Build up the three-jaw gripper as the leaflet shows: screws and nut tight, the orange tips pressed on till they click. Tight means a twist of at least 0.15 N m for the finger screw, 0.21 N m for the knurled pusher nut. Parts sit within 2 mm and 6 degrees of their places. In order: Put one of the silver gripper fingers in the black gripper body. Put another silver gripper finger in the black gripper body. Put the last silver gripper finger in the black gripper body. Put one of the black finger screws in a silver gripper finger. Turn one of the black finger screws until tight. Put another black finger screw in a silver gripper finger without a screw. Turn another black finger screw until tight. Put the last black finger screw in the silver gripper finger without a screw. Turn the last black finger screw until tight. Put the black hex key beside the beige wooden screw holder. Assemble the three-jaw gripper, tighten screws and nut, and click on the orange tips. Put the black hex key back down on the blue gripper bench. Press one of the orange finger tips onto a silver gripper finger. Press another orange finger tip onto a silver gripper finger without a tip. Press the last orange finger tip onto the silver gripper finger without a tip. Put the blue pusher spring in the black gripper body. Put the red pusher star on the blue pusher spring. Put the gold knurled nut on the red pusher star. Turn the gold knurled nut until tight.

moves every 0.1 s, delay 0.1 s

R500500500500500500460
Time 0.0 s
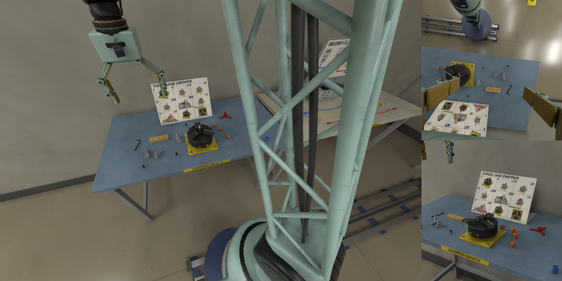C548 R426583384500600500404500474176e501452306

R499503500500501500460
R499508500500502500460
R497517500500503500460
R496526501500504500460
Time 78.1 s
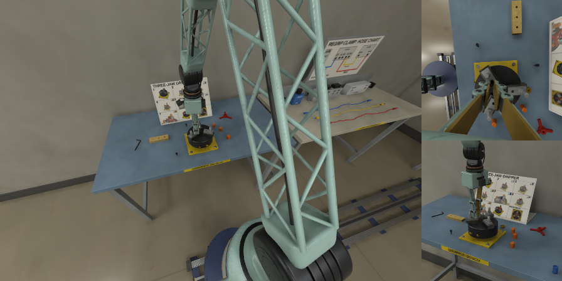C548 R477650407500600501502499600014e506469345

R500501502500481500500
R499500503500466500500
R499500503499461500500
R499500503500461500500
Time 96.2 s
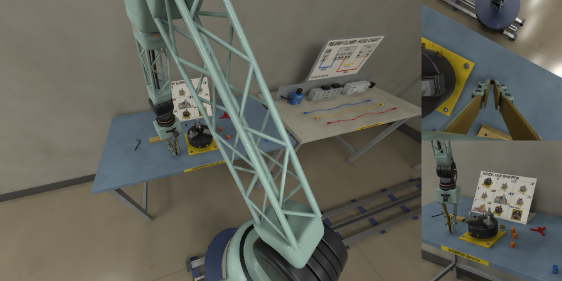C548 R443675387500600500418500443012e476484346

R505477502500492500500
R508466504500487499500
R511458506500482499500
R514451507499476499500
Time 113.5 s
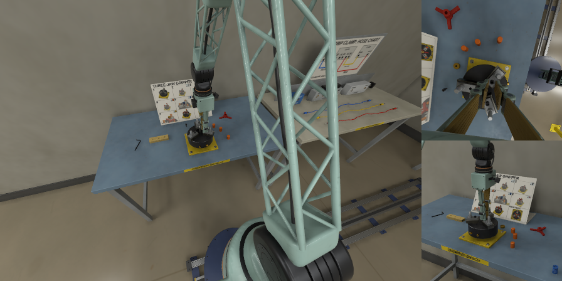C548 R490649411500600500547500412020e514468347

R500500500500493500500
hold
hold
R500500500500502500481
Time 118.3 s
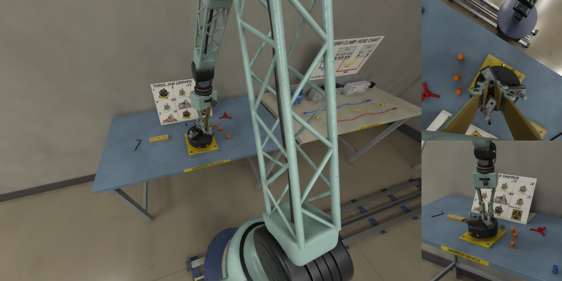C548 R490649414500600500427500432020e514470349

R498500497500460500500
R499500497500461500500
R499500496500461500500
R500499496500461500500
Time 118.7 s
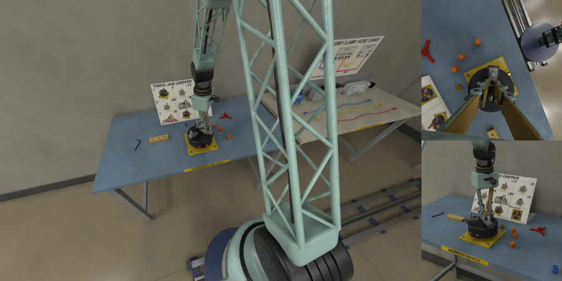C548 R490649413500600500480500402020e514469348

R500500496500461500500
R501500497500461500500
R501500497500464500481
R501500499500479500500
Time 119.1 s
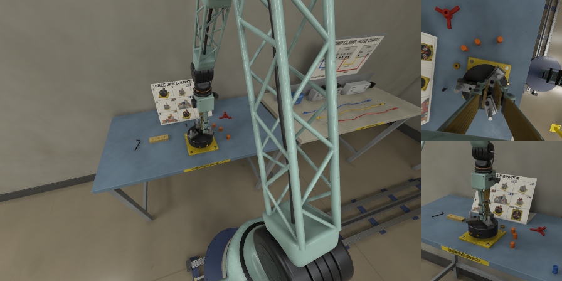C548 R490649411500600500540500408020e514469347

R500500500500498500500
R499500502500518500500
R499500503500533500500
R499500503500540500500
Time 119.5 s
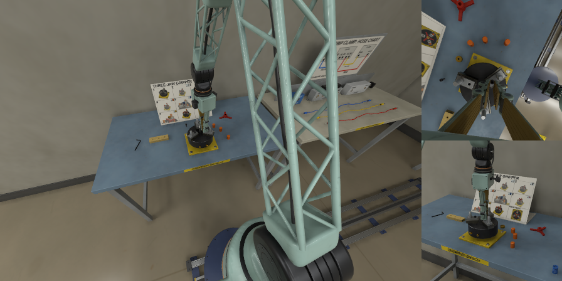C548 R490649412500600500540500408011e513469347

R500500503500540500500
R500500503500539500500
R501500503501539500500
R501500503501540500500
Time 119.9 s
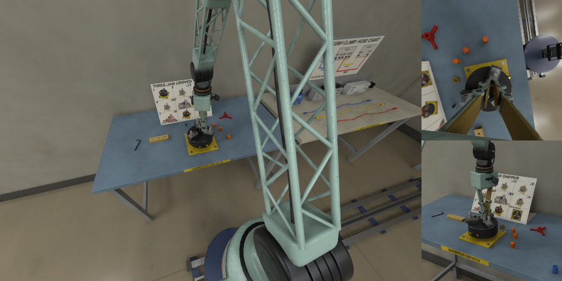C548 R489649413500600499487499401011e513469348

R502500502501539500500
R502500502500539500500
R503500502500539500500
R503500501500536500500
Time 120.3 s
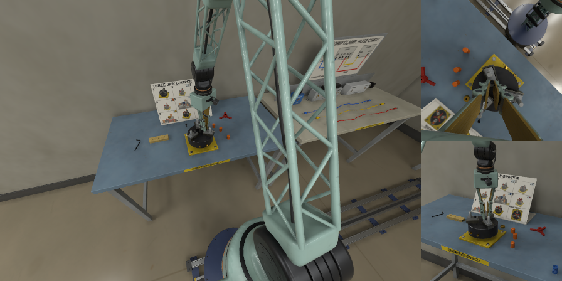C548 R490649414500600500432500427011e514469349

R502500500500522500500
R501500500500508499500
hold
hold
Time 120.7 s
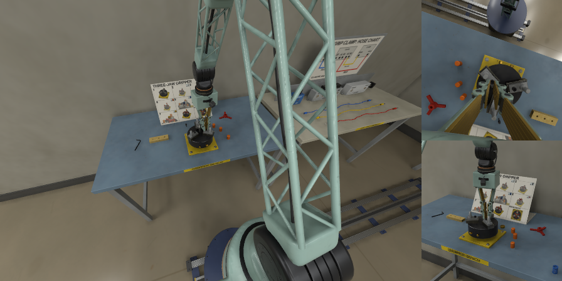C548 R491649415500600500411500455011e514470349

R500500499500498501514
R499500499500494500508
R499500498500480500500
R497501498500467500500
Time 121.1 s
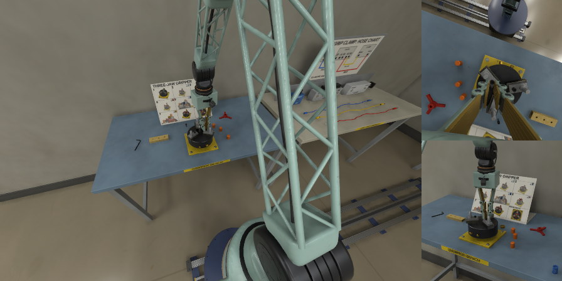C548 R490649415500600500415500448019e514469349

R498500498500461500500
R498500498500460500500
R499500497500461500500
R499500496500461500500
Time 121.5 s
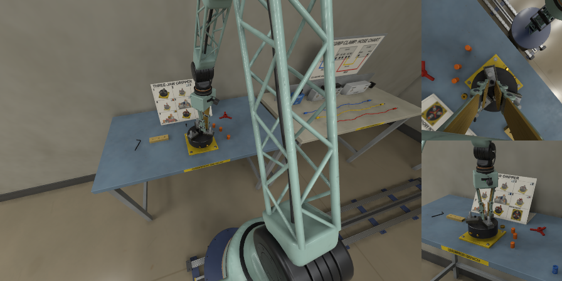C548 R490649414500600500452500412019e514469348

R499500496500461500500
R500500497500461500500
R500500497500461500500
R501500497500461500500
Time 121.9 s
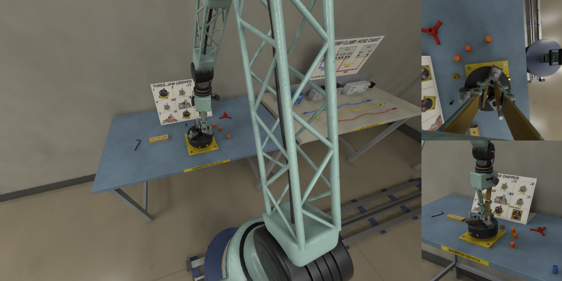C548 R489649412500600500510500401019e514469348

R501500497500464500481
R501500499500479500500
R500500500500498500500
R499500502500518500500
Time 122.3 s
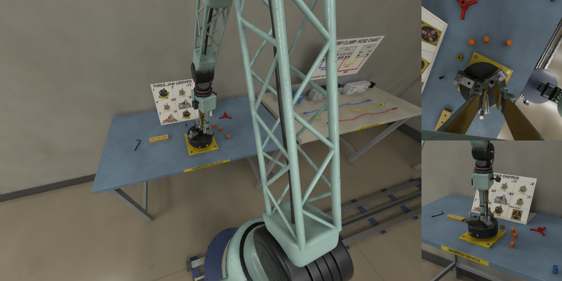C548 R490649411500600500556500417019e514468347

R498500503500533500500
R499500503500539500500
R499500503500539500500
R500500503500539500500
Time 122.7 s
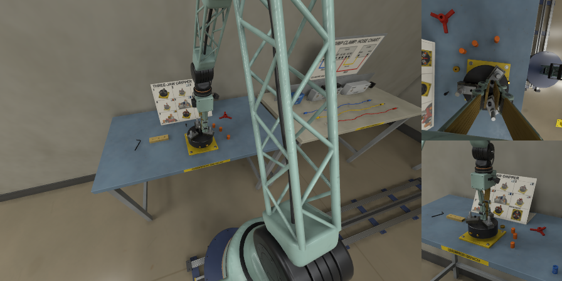C548 R489650412500600500517500401013e514469348

R501500503500539500500
R501500503500539500500
R502500503500539500500
R502500502500540500500
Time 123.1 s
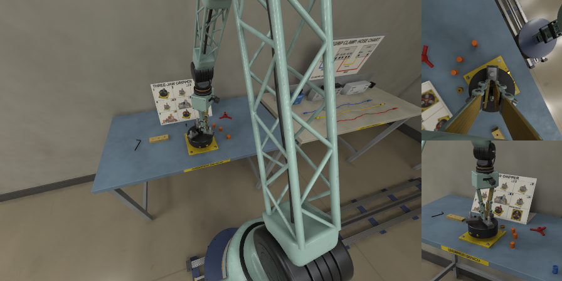C548 R490650414500600500451500413012e514470349

R502500502501540500500
R502500501501536500515
R501500501500520500507
R500500500500502499500
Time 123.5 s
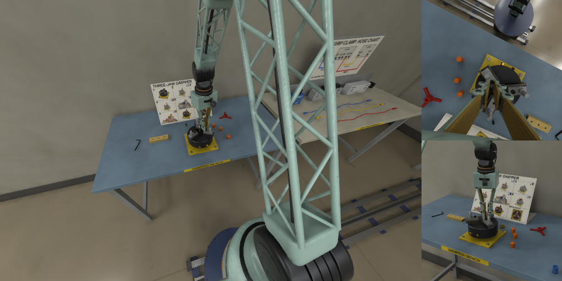C548 R491650415500600500414500449013e514470349

R499500499500482499500
R498500498500466500500
R498500498500461500500
R498500497500460500500
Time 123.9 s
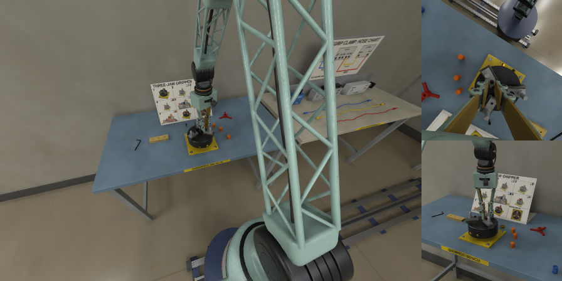C548 R490650414500600500433500426020e514470349

R498500497500460500500
R499500497500461500500
R499500496500461500500
R500499496500461500500
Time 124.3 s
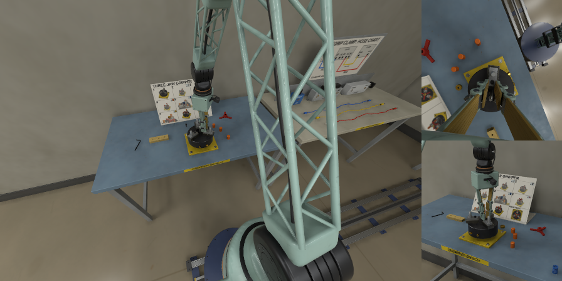C548 R489650413500600500480500402020e514469348

R500500497500461500500
R501500497500461500500
R501500497500464500481
R501500498500479500500
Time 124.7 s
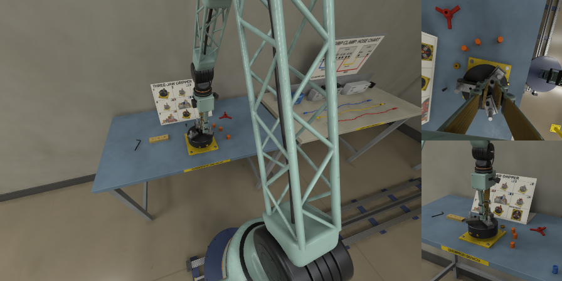C548 R490650411500600500540500408020e514469347

R500500500500498500500
R499500502500519500500
R499500503500533500500
R499500503500539500500
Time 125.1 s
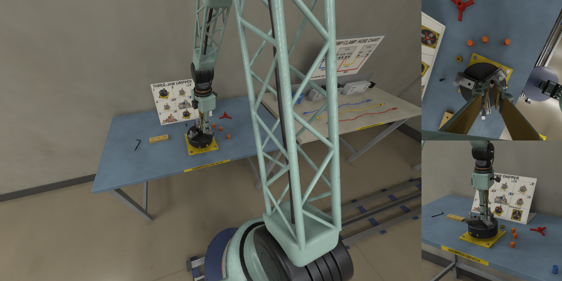C548 R489649411500600500539500408011e514469347

R500500503500540500500
R501500503500540500500
R501500503501539500500
R502500503501539500500
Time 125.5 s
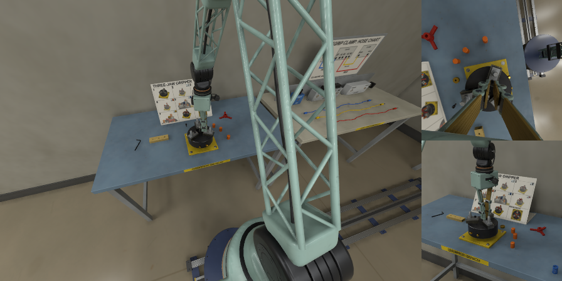C548 R489649413500600499479499402011e514469348

R502500502501539500500
R502500502500539500500
R503500502500539499500
R503500501500536499514
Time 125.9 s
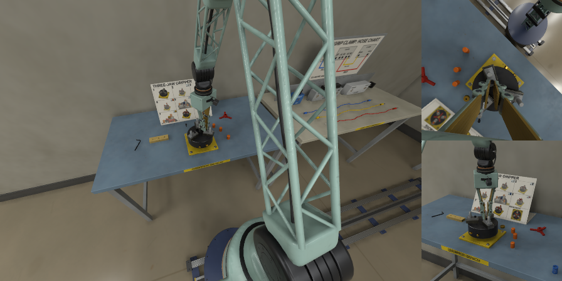C548 R490649414499600500432500427011e514470349

R502500500500521500508
R500500499500502500500
R499501500500481500500
R498500498500466500500
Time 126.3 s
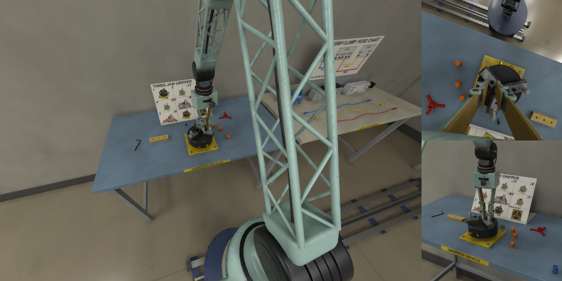C548 R491649414500600500412500452020e514470349

R498500498500461500500
R497500497500461500500
R498500497500461500500
R499500497500461500500
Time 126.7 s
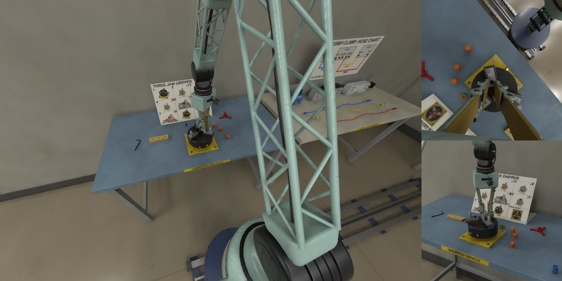C548 R490650413500600500458500409019e514469348

R499500497500461500500
R500500496500460500500
R501500496500461500500
R501500497500461500500
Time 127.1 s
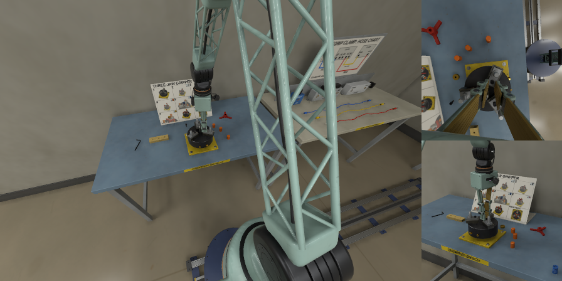C548 R489650412500600500511500401019e513469348

R501500497500464500500
R501500498500478500500
hold
hold
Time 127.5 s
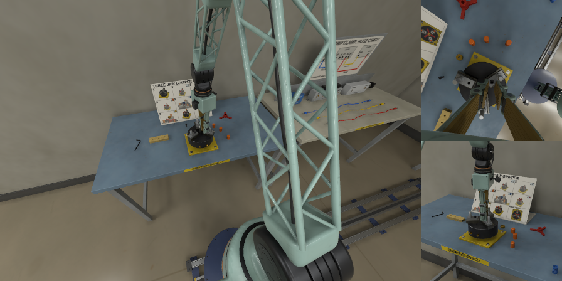C548 R490650411500600500558500418019e514469347

R500500500500500500500
hold
hold
R500499500500502500481
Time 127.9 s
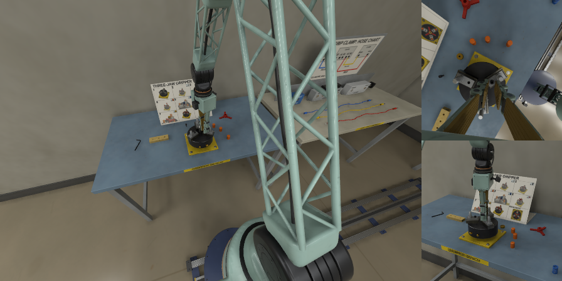C548 R490650411500600500558500418019e514469347

R499500501500506500500
R499500502500519500500
R499500503500532500500
R499500503500538500500
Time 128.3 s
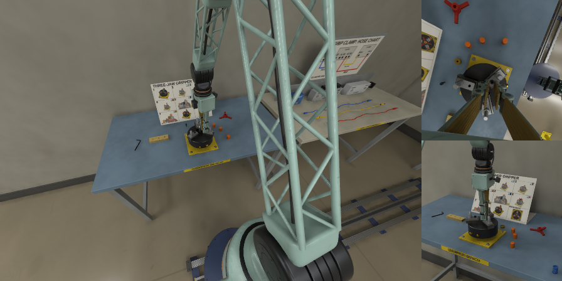C548 R489650412500600500532500405013e513469348

R500500503500540500500
R500500503500540500500
R501500503501539500500
R501500503501539500500
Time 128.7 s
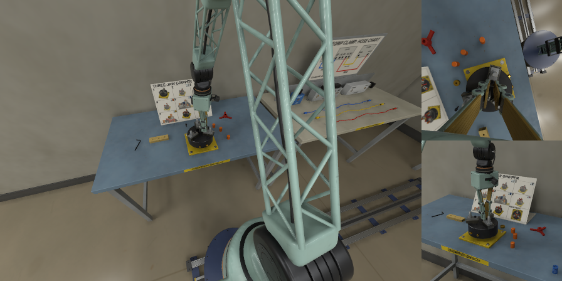C548 R489650413500600499479499402012e513470348

R502500502501539500500
R502500502500539500500
R503500502500539500500
R503500501500536500514
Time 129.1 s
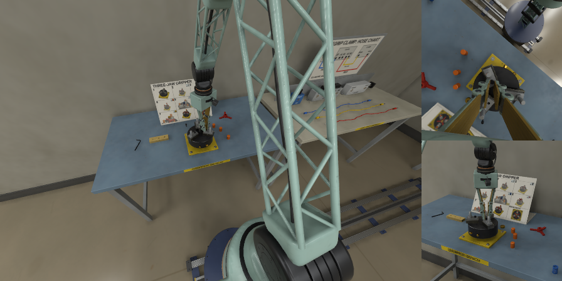C548 R490650414500600500427500432012e514470349

R502500500500521499507
R500500499500502499500
R498500499500481500500
R498500499500466500500
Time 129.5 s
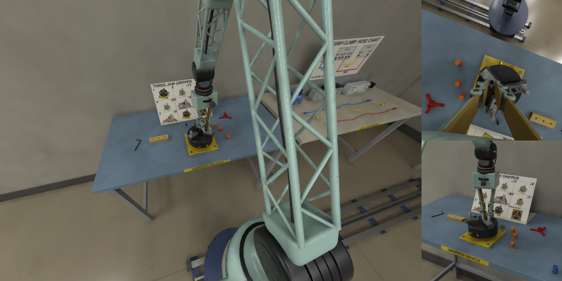C548 R491650414500600500414500448020e514470349

R498500498500461500500
R498500497500461500500
R498500497500461500500
R498500497500461500500
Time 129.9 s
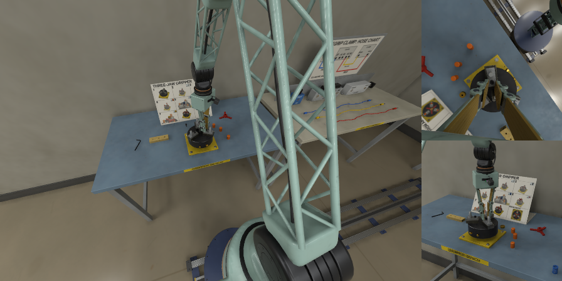C548 R490650413500600500465500406020e514470349

R499500496500460500500
R500500496500460500500
R501500497500461500500
R501500497500461500500
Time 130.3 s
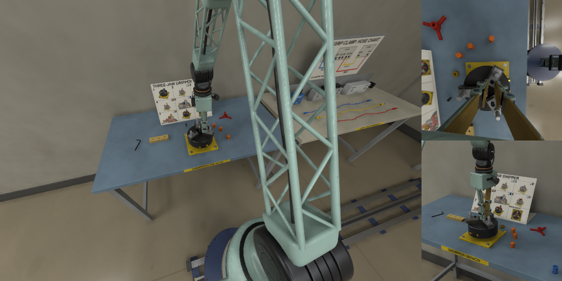C548 R489650412500600500519500402020e513469348

R501500497500464500481
R501500498500480500500
R500500500500499500500
R499499502500518500500
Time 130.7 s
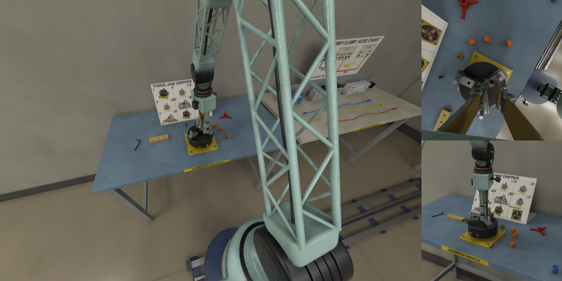C548 R490650411500600500556500417013e514469347

R499500503500533500500
R499500503500539500500
R500500503500540500500
R501500503500540500500
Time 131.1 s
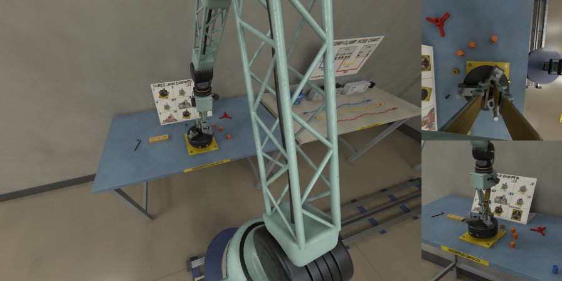C548 R489650412500600500510500400011e513469348

R501500503501539500500
R502500503501539500500
R502500502501539500500
R502500502500539500500
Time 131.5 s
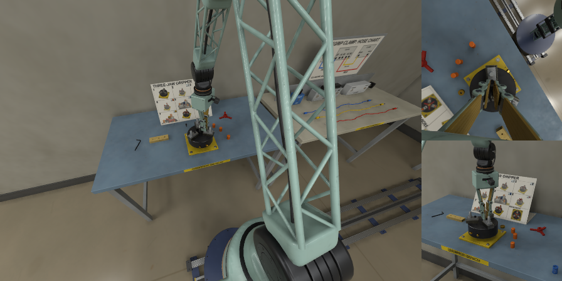C548 R490650414500600500451500413011e514470349

R503500502500539499500
R503500501500537499514
R502500500500521500508
R500500499500502500500
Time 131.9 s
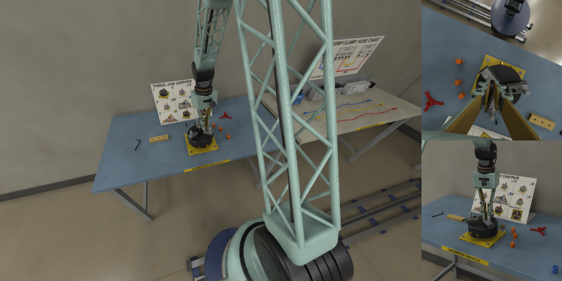C548 R491649415500600500412500453019e514470349

R499501499500481500500
R498501498500466500500
R498500498501461500500
R497500498500461500500
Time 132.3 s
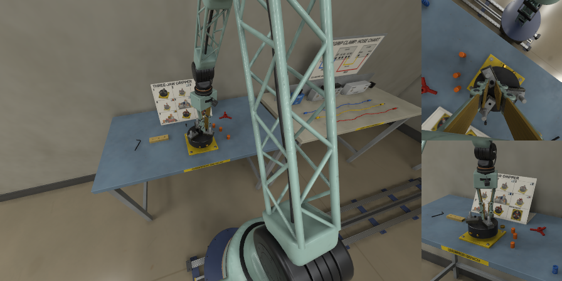C548 R490650414500600500433500426019e514470349

R498499497500461500500
R499500497500461500500
R500500496500460500500
R500500496500460500500
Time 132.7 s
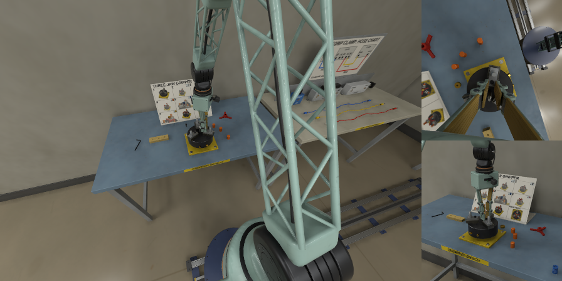C548 R489650413500600500495500400019e514469348

R500500496500461500500
R501500497500461500500
R501500498500464500481
R501500499500479500500
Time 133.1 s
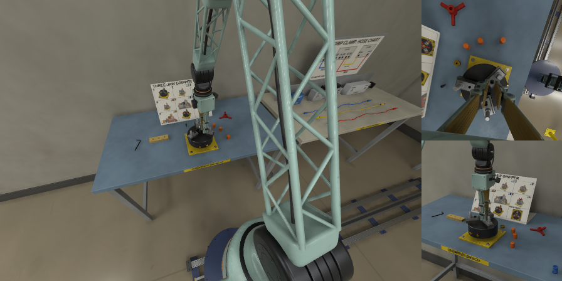C548 R490650411500600500552500415019e514469347

R500499500500498500500
R499500502500519500500
R499500502500534500500
R499500503500539500500
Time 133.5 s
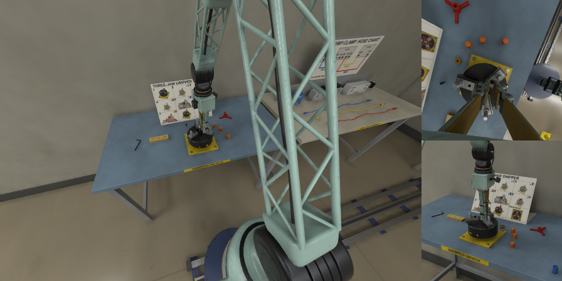C548 R490650412500600500532500405012e514469347

R500500503500540500500
R500500503500540500500
R501500503500539500500
R501500503501539500500
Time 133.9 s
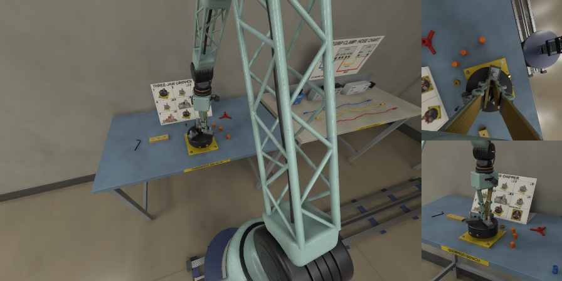C548 R489650413500600500479500402012e513469348

R502500502501539500500
R502500502500539500500
R502500502500539500500
R502500501500536499500
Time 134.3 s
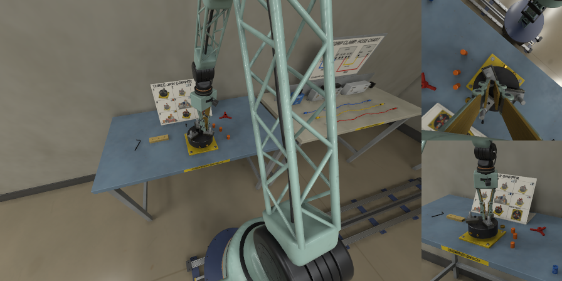C548 R490650414500600500426499432012e514470349

R502500500500522499500
R501500500500507500500
hold
hold
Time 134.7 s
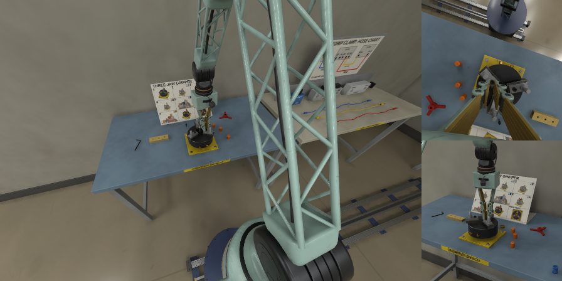C548 R491650415500600501411500455012e514470349

R500500499499498500514
R499500499499495500507
R498500499500481500500
R498500498500467500500
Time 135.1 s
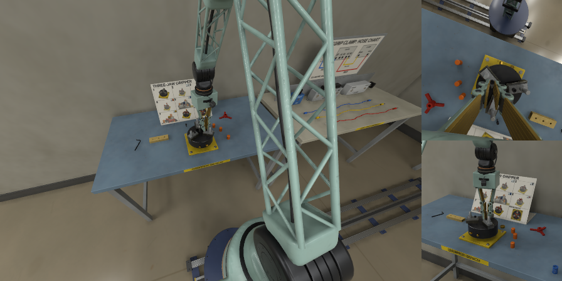C548 R490650415500600500414500448015e514470349

R498500497500461499500
R498500497500460500500
R498500497500461500500
R499500497500461500500
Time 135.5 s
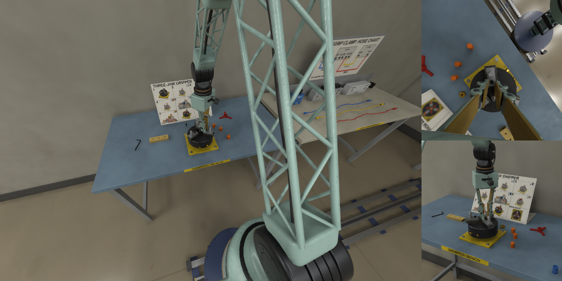C548 R490650413500600500465500406019e513470348

R499500496500461500500
R500500497500461500500
R500500497500461500500
R501500497500461500500
